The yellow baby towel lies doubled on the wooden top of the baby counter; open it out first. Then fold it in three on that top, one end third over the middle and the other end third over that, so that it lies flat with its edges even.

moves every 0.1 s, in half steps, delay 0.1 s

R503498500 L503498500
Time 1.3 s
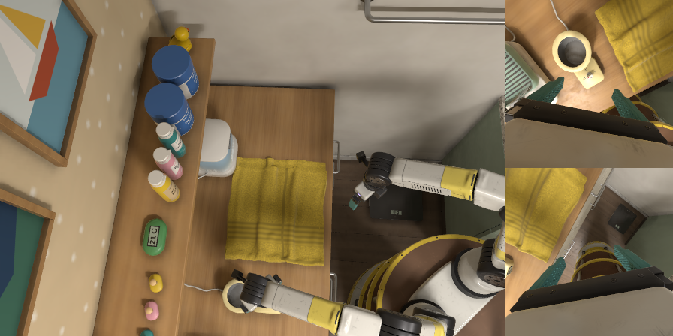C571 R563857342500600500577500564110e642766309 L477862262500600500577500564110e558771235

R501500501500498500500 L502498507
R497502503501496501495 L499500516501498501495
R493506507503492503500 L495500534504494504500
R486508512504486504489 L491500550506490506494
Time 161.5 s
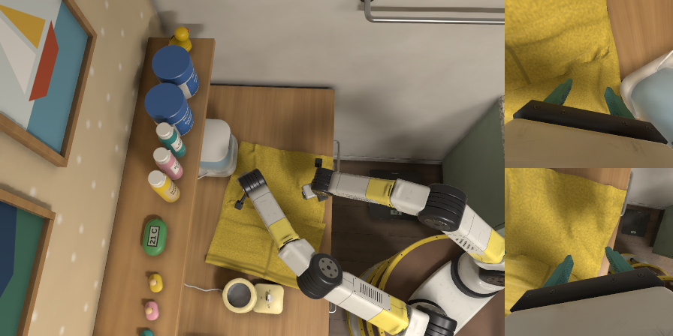C571 R525894356495599515595500532073e601788313 L464895360488597519435478573075e521822273

R520498522504478501500 L503492520492518520500
R519496524504478501496 L503492520491518521497e512502525
R517496525504478501500 L506490523491518521500
R517500522504478501496 L506492523491518521496
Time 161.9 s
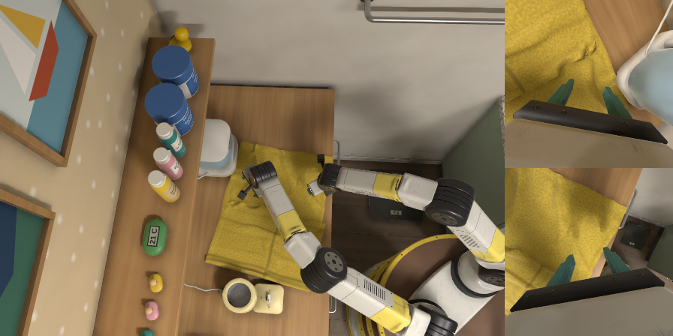C571 R528894361490598518588500548065e605785316 L464894364476596515451475583068e524820277

R519500524504478504500 L503492525489518523500
R519498524504478504496 L502492527489516523500
R519500524503478503500 L503492528489516523500
R517500525503480503496 L502494527489516523494
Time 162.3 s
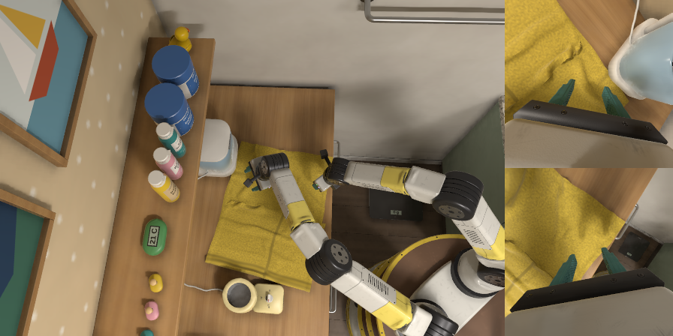C571 R531894367485597519578500562057e610783320 L464893370462592511467475591064e528818283

R516498527503480503500 L501494528491518521500
R515500525503478503496 L501494528491518521497
R513502524503478503500 L501494531491518521500
R513500524501480501497 L502494535492518523497
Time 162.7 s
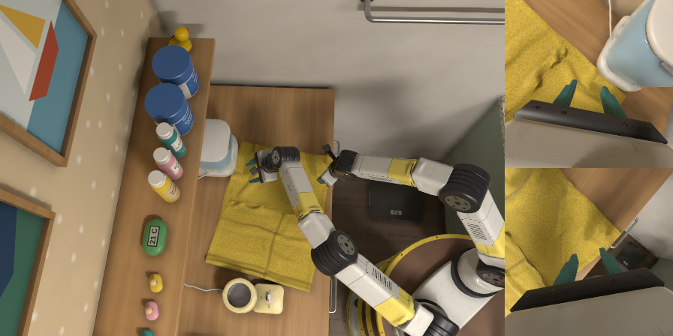C571 R534894373480596518567500574049e615783325 L464892376449585510483479596055e532818289

R510500524500480503500 L501496534492518523500
R509500525501478504496 L502498535493520521497
R509502525503478503500 L501498537495522520500
R508502524501480501496 L499502538495522520496
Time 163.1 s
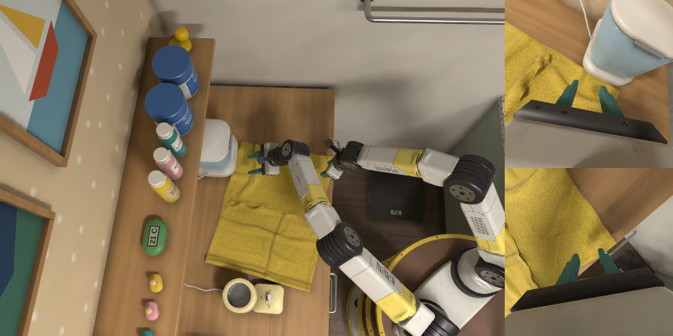C571 R536895379476596515554500584042e619784331 L463891385437577513500484599049e536819295

R505508524500480500500 L499510541493522519500e505530524
R505516527500480500497 L497516544495522517497
R505522527500480503500 L494522547496524518500
R506524525500480503500 L493526551496524518497
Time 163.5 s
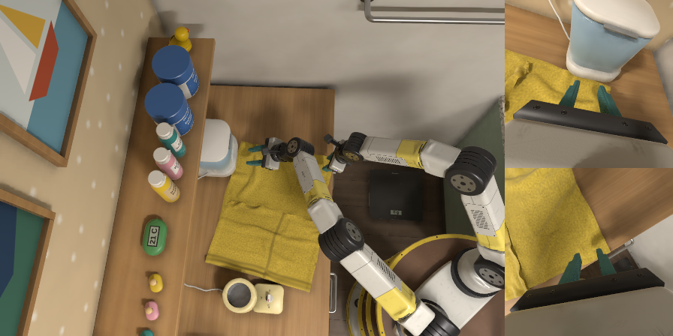C571 R537897384473596512540500592035e622787338 L462894394430569520519490598042e537824299

R505526524501482501500 L491530547496522516500
R505528521501484501496 L491530544496522513500
R505524518500486500500 L492524537497518509500
R503516514500490500500 L495518528499514507500
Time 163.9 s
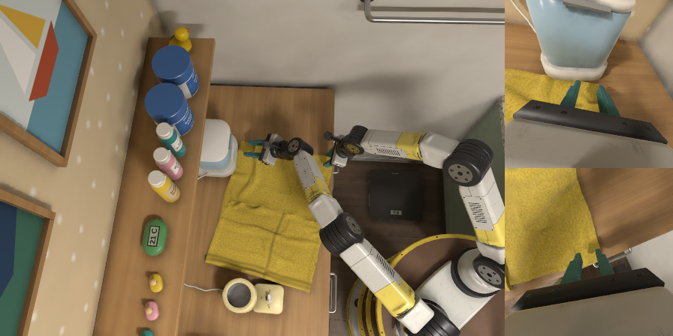C571 R538903390471595508526500596031e623792346 L460901405427561530536498593039e539833305

R503510508500494500500 L496510518500510506500
R501504504501496501500 L499506510500506503503
L501500504500504503500
R501500499
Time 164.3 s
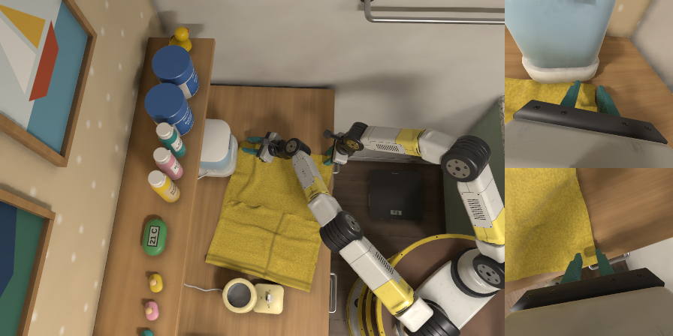C571 R538906393470595507521500598031e624795349 L459904410427559535544500590039e540838307

hold
L501498496500500500495
hold
hold
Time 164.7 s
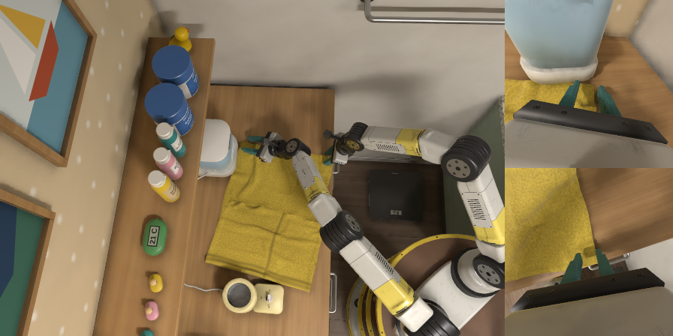C571 R538906393470595507521499598031e624795349 L459904410427558536544501590042e540838307

hold
L501498499
hold
R501500499 L503500497
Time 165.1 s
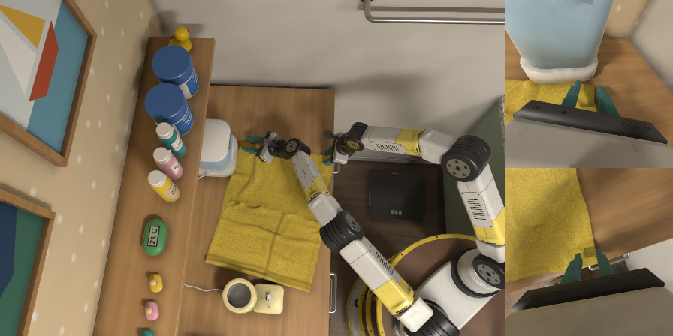C571 R538906393470595507521499598031e624795349 L458904410427558536544501590037e540838307

R500502497 L501504496
R501506496 L499506496
R501506496 L499508496
R500506497499500501500 L500508497501500499500
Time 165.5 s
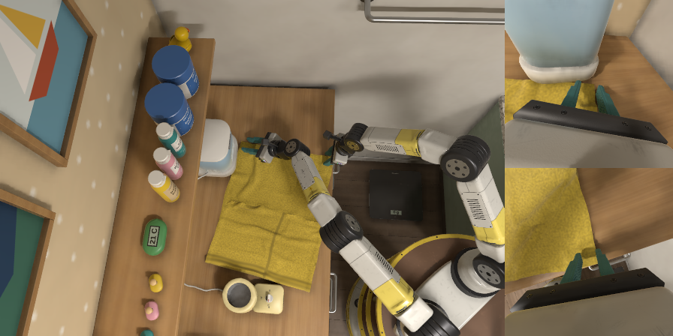C571 R538907393470595507521500598031e623796349 L458905410427558536544501590037e540839307

R500506497 L500508497
R501506499 L499506496
R501506496 L500506494
R501506496 L501506496500498500500
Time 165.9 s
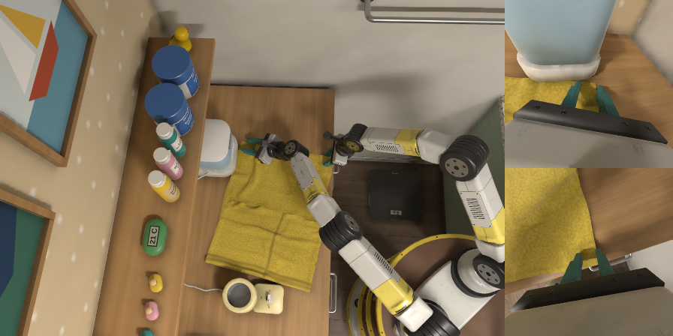C571 R538909392469595506521500598031e623796350 L457907410428559536544500590037e539841307

R501506496 L500508497
R501504496 L500506497
hold
hold
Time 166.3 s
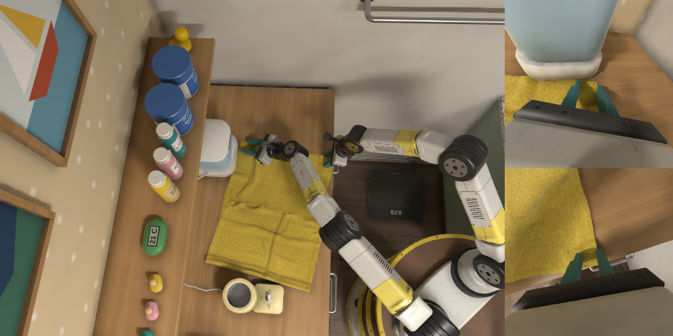C571 R538910392470595506521500598031e623797350 L457909410427559535544500590037e540842308

R501498499500500500497
hold
hold
R501498499500500500509
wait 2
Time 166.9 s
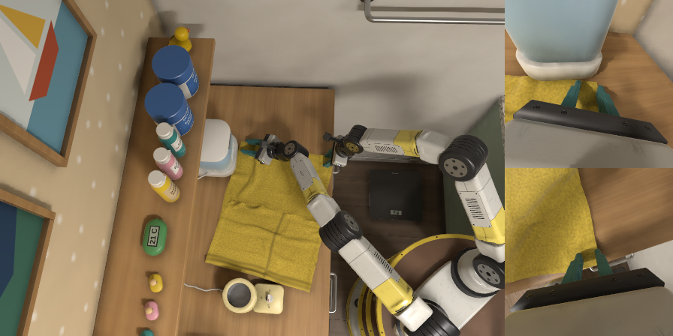C571 R538910392470595506521500598028e623797350 L457909410427559535544500590037e540842308

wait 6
L501498496
hold
hold
hold
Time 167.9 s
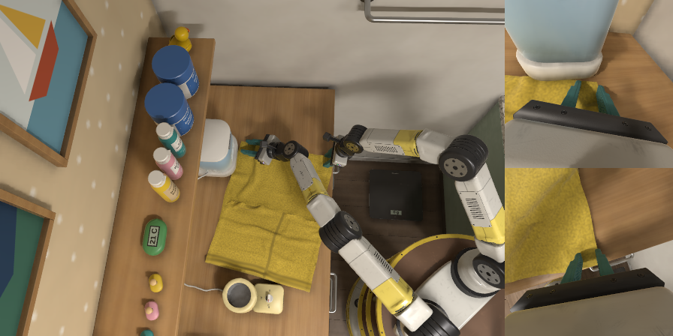C571 R538910392470595506521500598030e623797350 L457909410427559535544500590037e539842308

R501500499
R500502497 L500500497
R499502499 L499500499
R499502499 L499500499
R501504499 L500500500
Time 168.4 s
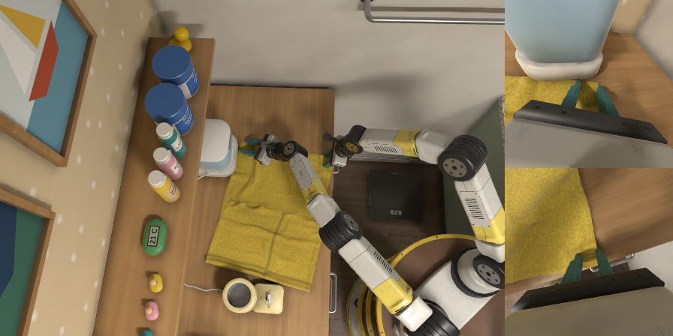C571 R538911392470595506521500598030e622797350 L456909410427559535544500590037e540843308

R501504499 L499500499
L500502497
L500502497
L499502499
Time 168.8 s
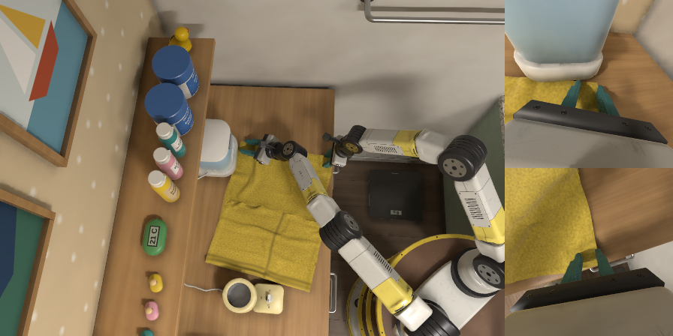C571 R537911392470595506521500598030e622797350 L456910410427559535544500590037e540844308

hold
R501504499500500500493 L503502497500500500492
L501502499
L501502499500500500492
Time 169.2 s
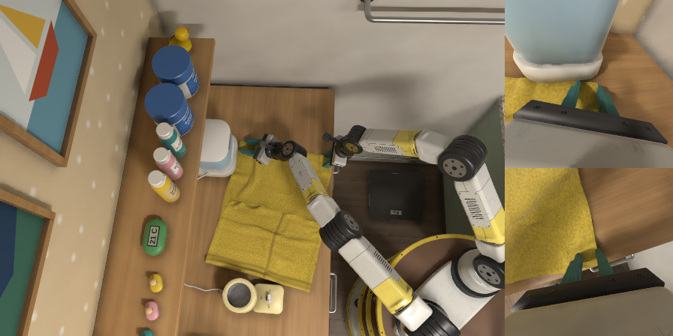C571 R537911392470595506521500598030e622798350 L455910411427559535544500590036e540845309

R500504500500500500504
L503504497
hold
hold
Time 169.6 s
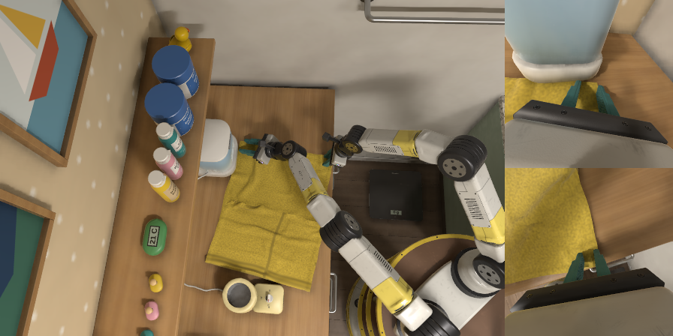C571 R537911392470595506521500598024e622798350 L455910411427558535544500590036e540846309

hold
L501504496
R503504497500500500504
R501504499500500500495 L500504497499500499494
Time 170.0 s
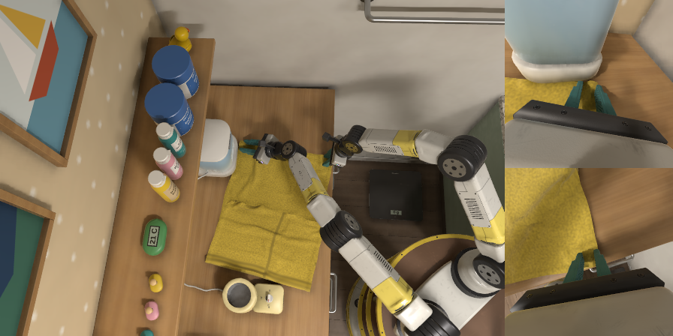C571 R537911392470595506521500598028e622798350 L455910411427558536544500590029e540846309

hold
L503504497
hold
hold
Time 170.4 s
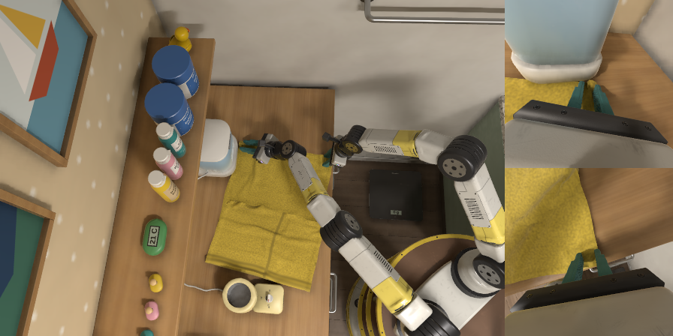C571 R537911392470595506521500598020e622798350 L455910411427559535544500590023e540847309

L501506496
R501504499500500500494 L501506496500500500494
L503504497
R503504500
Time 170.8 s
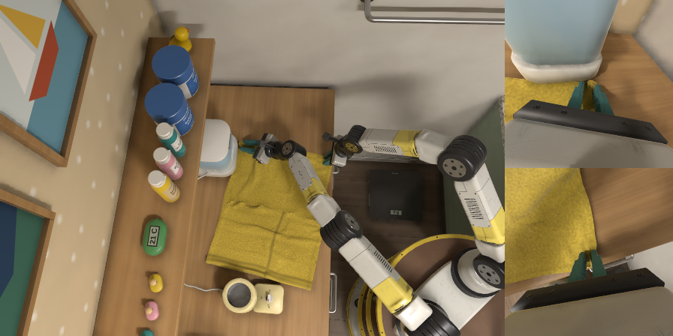C571 R537911392470595506521500598014e622798350 L455910411427558535544500590023e540847309

L503506497
hold
hold
R501504499500500500496 L501506496499500499494
hold
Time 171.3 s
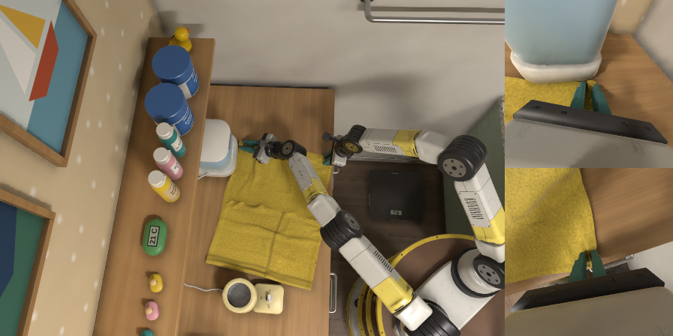C571 R537911392470595506521500598013e622798350 L455910411427558535544500590017e541847310

R503504500
hold
L501506496
hold
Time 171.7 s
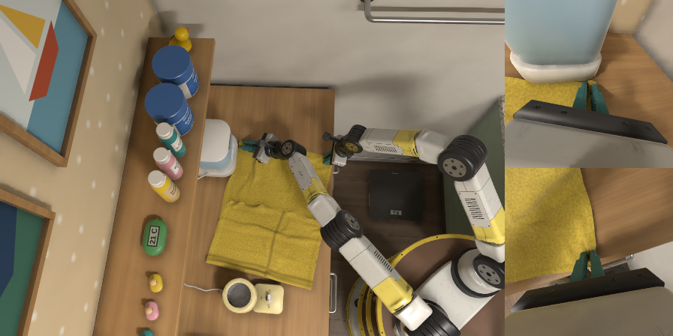C571 R537911393469595506521500598009e622798350 L455910412427559535544500590011e541847310

R501506499500500500497 L503506497500500500496
hold
R501504499499500499503
L503506497499500499504
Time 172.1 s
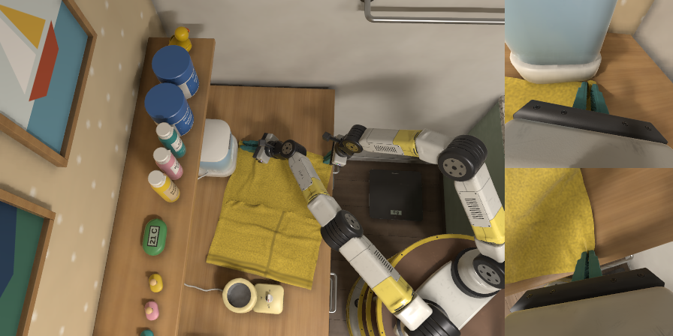C571 R537911393469595506521500598004e622798351 L455910412427558535544500590011e541848310

R503504497
hold
R501504499500500500495 L503506494501500499495
L501506496
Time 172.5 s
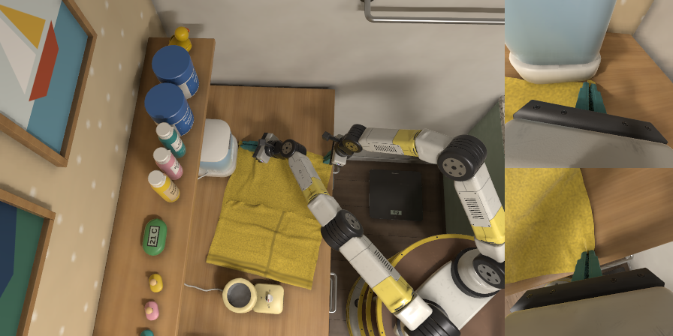C571 R537911393470595506521500598004e622798351 L455910412427559535544500590005e541848310

hold
hold
hold
hold
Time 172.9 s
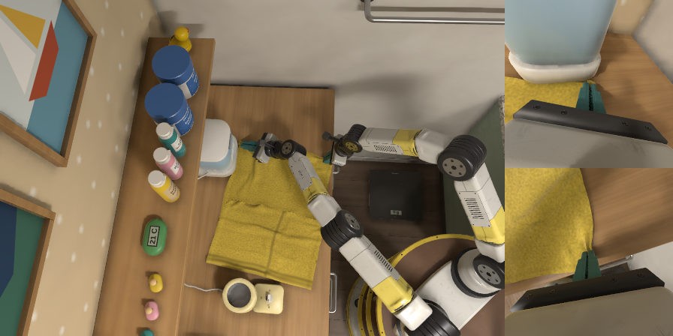C571 R537911393470595506521500598002e622798351 L455910412427558536544499590002e541848310

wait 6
R503502497 L503502494
R503500497 L503498494499500499500
R501494496 L501492493
R501486496 L501484490
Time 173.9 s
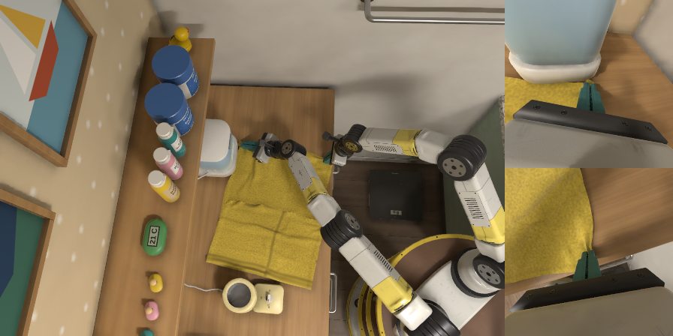C571 R537911393470595506521500598002e622798351 L455910412427559535544500590002e541848310

R500476492 L501476487
R498470490 L503472486499500499500
R497466486 L501468484499498499500
R497464483 L501464484499498499500
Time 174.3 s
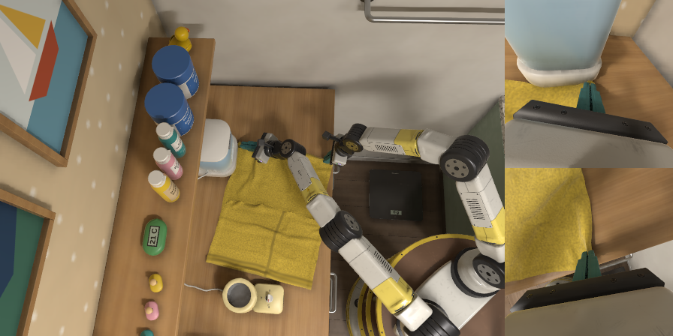C571 R537907392470595506521500598002e623796349 L455906410428560535543500590002e540843308

R498462482 L500462480499498499500
R497460480500498500500 L498464476499498496500
R497462477 L497464475
R497464475501500501500 L497464475499498499500
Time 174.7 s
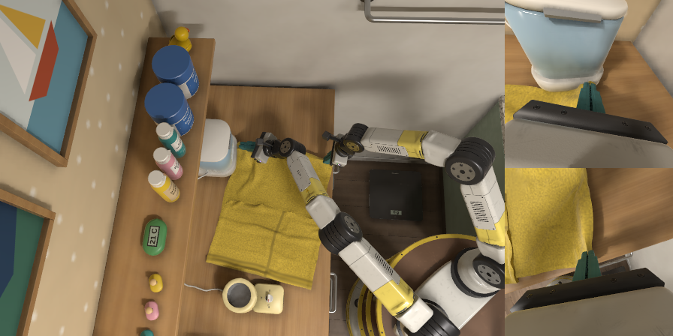C571 R536899388470595506520500598002e625791345 L454898406428561533542500591002e538836305

R495466473 L497466475499496499500
R494464475 L497468472500496497500
R494468475 L495470470500496497500
R494468472500500503500 L492470470499496499500
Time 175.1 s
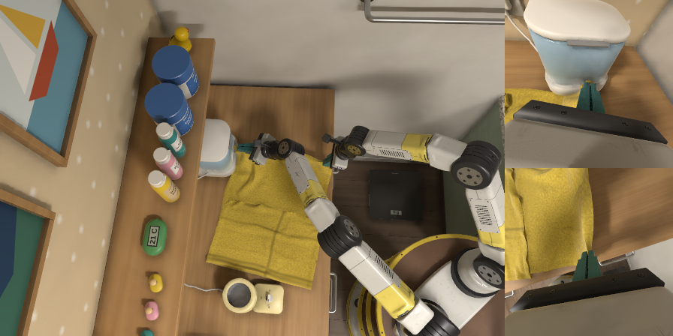C571 R535891383469595506520500598002e626786341 L453891401428562531540500592002e537829301

R494470469 L492470473497496497500
R495468468 L494470472
R497470466501500501500 L494472469500496497500e488488480
R497470466500500503500 L492472468
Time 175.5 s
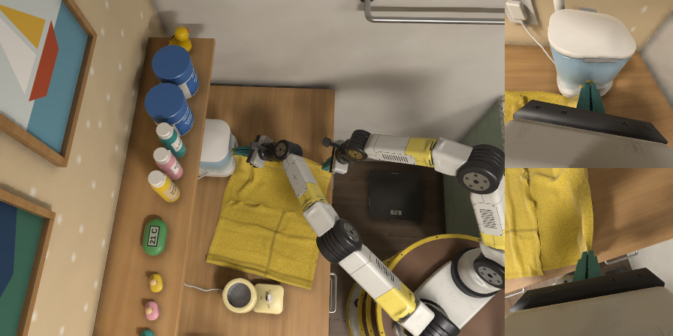C571 R534885376468594506520500598002e628782336 L451885395429564529538500593002e536823297

R495470468 L492472468499498499500
R495468470 L494470469499496499500
R494468469501500501500 L495472470500496497500
R497470469 L495470470500496497500
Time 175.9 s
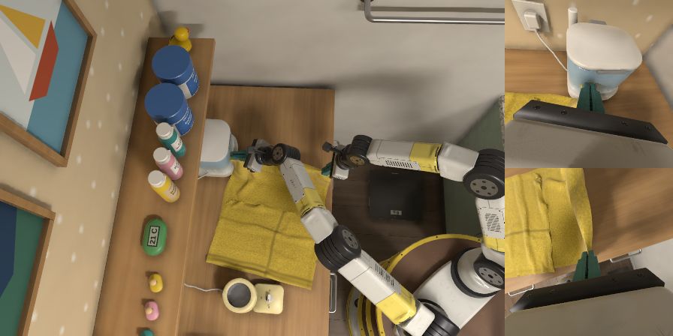C571 R532878369467594507520500598002e630779332 L449879389429565526535500594002e534818291

R497470469 L494472469
R495470468500498503500 L495472470499498499500
R494470466 L497472469497496497500
R495472465 L495470468
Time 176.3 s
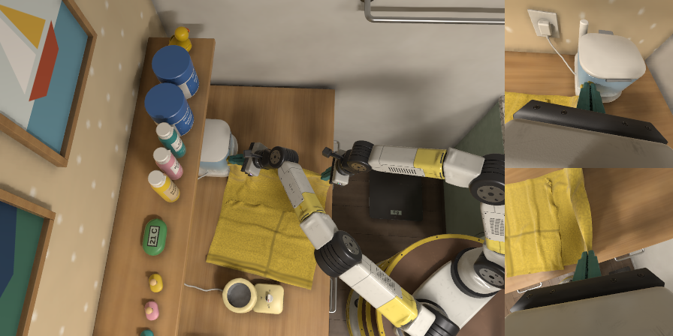C571 R531871362465594507520500598002e631775327 L447873382430566525533500594002e533813286

R495474465 L494472469500496497500
R495476465500500503500 L494472469
R494476466 L495474468499498499500
R494474466 L495476465499498499500
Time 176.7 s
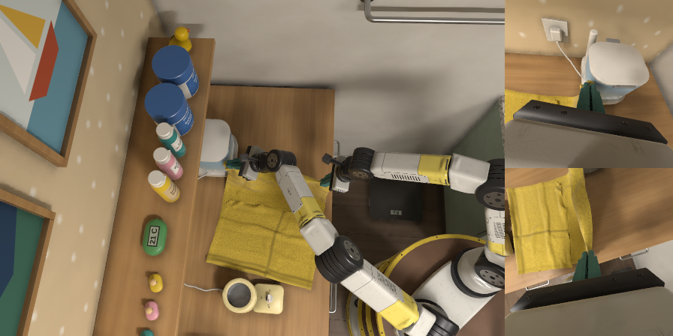C571 R529866355464593507520500598002e633773323 L446867376430568523531500595002e533808282

R494474463 L495476468500496497500
R494474463500500503500 L492476468
R495474465 L494478466499498499500
R494474463 L494478466499498499500e493494479
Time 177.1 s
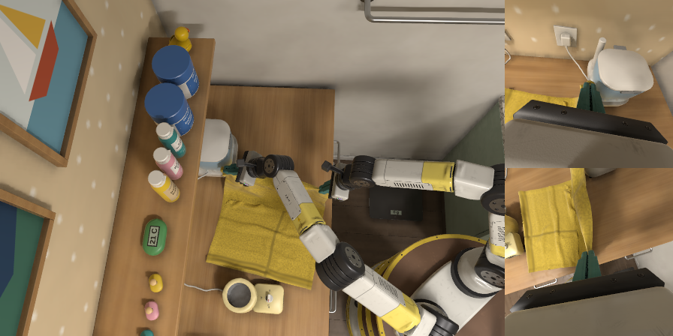C571 R528861347463593507520500598002e634771319 L444862368431569521529500596002e533804277

R494478463501500501500 L494476466
R495480465 L494478466500498497500
R495480465500500503500 L495478465
R492480462500500503500 L496480463499498499500
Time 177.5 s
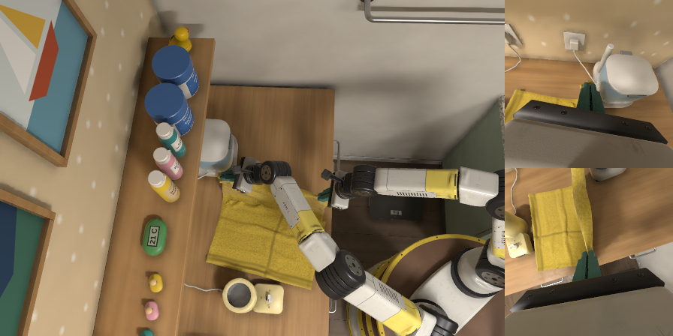C571 R526856339462592508520500598002e635769315 L442858361431570520528500596002e533801271

R494486461500500503500 L495488462499496499500
R494494461500500503500 L494494461500498497500
R494506463 L492506462499498496500
R494516463501500501500 L494514466
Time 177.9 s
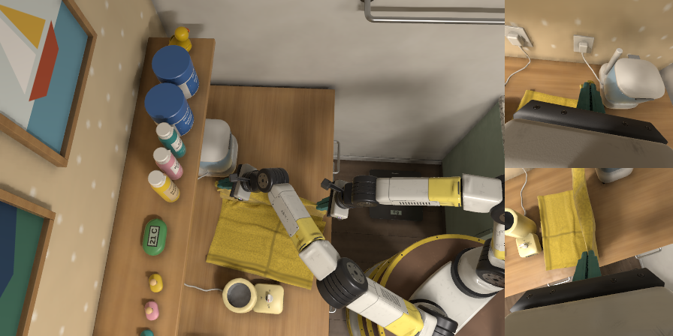C571 R524853331460591508520500598002e636768312 L441856353432571518526500597002e533797265

R495526468 L494524469499498499500
R497530472500500503500 L495528470500498497500
R497532475 L497528475
R497532472 L497528475499498499500
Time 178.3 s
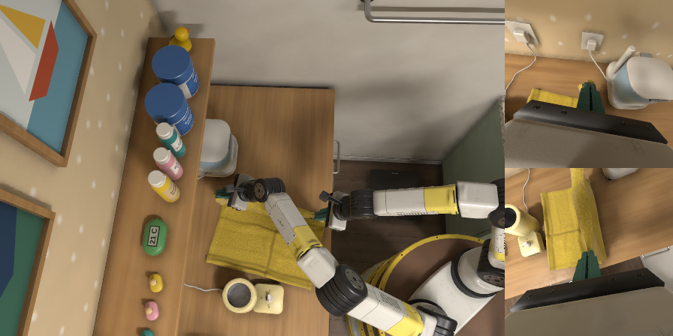C571 R522858324459591508520500598002e634768310 L439861346434573517525500597002e532796261

R497530472501500501500 L497526475499498499500e487510488
R498528473 L495526470500500497500
R498528473 L497526469500500497500
R498528470 L497526472500498497500
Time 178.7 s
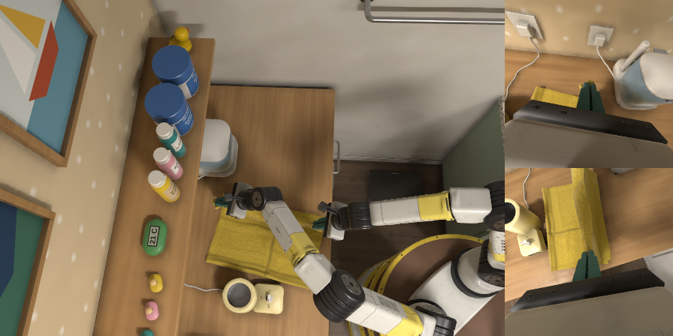C571 R521866318459591509520500598002e631769308 L437867340435574516524500597002e530797257

R497528472500500503500 L498526473
R499530472 L498526470499498499500
R500530475 L498524473
R498526476 L500524477
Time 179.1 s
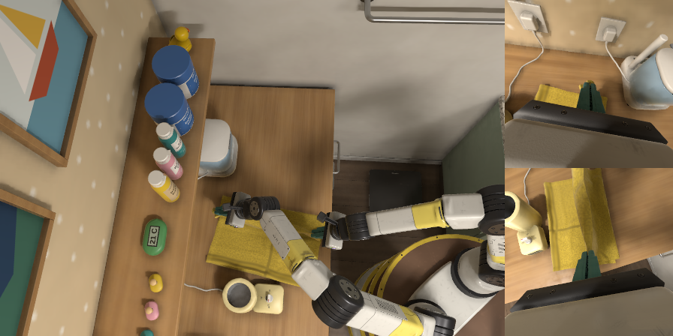C571 R520873311458590509520500598002e627769306 L436874334436575515523500597002e529797254

R500524477 L500522480500500497500
R500518480 L500516480
R500514483 L501512484
R500510489 L501510490
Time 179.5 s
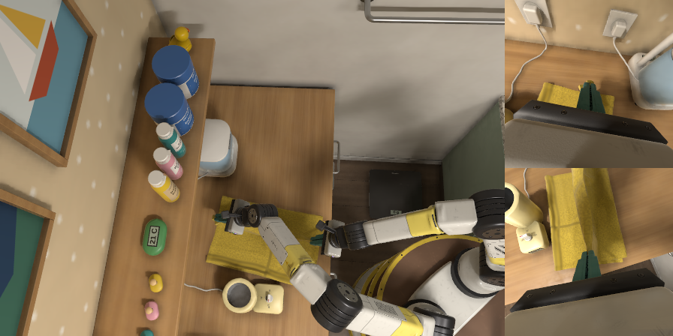C571 R519878306458590508520500598002e623770304 L435879329437576515523500597002e529797252

R501508493 L501508493
R503506494 L501504493
R503502497501500501500
hold
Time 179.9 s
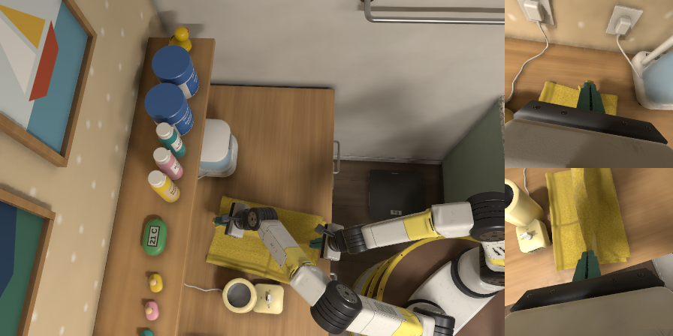C571 R519880305458590508520500598002e622771302 L435881327437576515523500597002e528797251

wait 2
L503498500
L504498501
L503498503
L503498503
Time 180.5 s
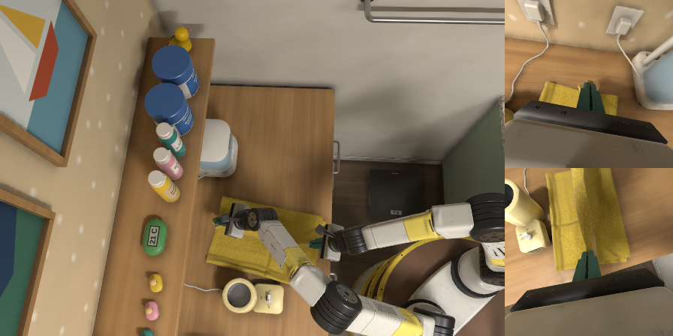C571 R519880305457590509520500598002e622771302 L435881327437576515523500597002e528797251

hold
hold
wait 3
R503490503 L504490504
R506480508 L506480511
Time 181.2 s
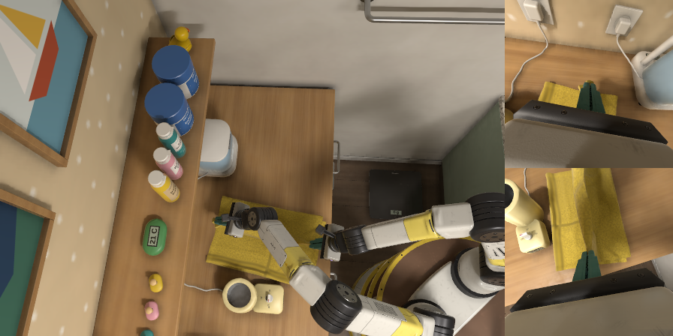C571 R519880305457590509520500598002e622771302 L435881328437576515523500597002e528798252

R507470515 L509470517500500503500
R507464521499500499500 L512466522
R508460524 L510462524500500503500
R508460524 L508462524e500504511
